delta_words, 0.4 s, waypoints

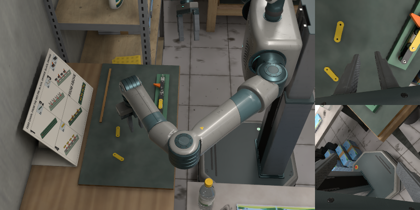R 110 1391 1482, 4 73 -68, -48 61 63, 128. L -131 1413 983, 0 100 1, 88 -1 47, 32. Base. Camera 1496, -2 79 61, 100 3 0

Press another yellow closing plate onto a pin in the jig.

R right 0 L left 76 down 9 near 99 ccw 25 B500500500
